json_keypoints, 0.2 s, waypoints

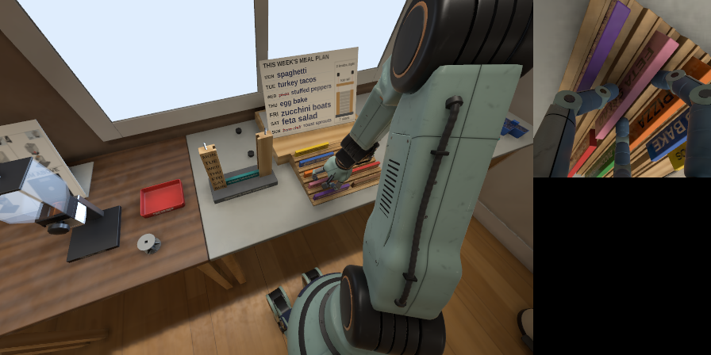R 332 -224 47, 21 -3 -98, 97 -9 21, 51, tips 0 -13 147, 38 22 147, -37 22 146. Base. Camera 39 179 692, 52 -25 -82, -43 -90 0
{"arm": {"points": [306.7, -221.3, 164.5, 297.3, -221.0, 39.7, 366.2, -227.5, 54.6], "thumb": [0.0, -13.2, 146.5], "index": [37.6, 21.9, 146.5], "middle": [-37.4, 22.0, 146.4]}, "base": [0.0, 0.0, 0.000]}

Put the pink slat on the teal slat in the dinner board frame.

{"arm": {"points": [306.0, -220.6, 163.8, 310.9, -222.0, 42.0, 352.4, -226.0, 51.2], "thumb": [0.0, 6.7, 136.4], "index": [28.5, 16.4, 146.7], "middle": [-29.0, 16.2, 146.6]}, "base": [0.0, -0.2, 0.000]}
